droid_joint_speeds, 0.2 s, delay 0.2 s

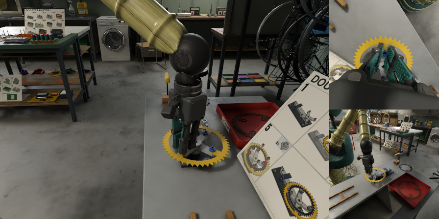R joints 143 -14 -57 125 48 -55 -57, 482 -521 965, 0 0 -100, 40 92 0, 13. Torso joints 507. Base. Camera 75 -714 1312, 74 47 -48, 53 -85 0

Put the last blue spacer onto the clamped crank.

[-0.01, 0.02, 0.03, 0.01, 0.03, 0.05, -0.01, 0.91, 0.000, 0.000, 0.000, 0.00]
